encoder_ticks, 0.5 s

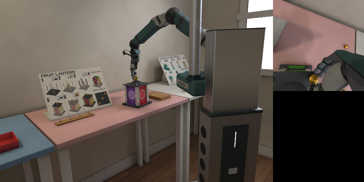R joints -41 44 78 58 38, 465 398 181, -60 -3 -80, 80 4 -60, 29, tips 16 25 125, 21 69 125, 4 69 126. Torso joints 691. Base. Camera -990 573 437, 96 -12 -24, -14 -99 -4
1579,2550,2934,2708,2482,29,16,25,125,21,69,125,4,69,126,691,0,0,2048

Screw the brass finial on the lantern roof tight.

1536,2588,2862,2742,1828,29,16,25,125,21,69,125,4,69,126,691,0,0,2048
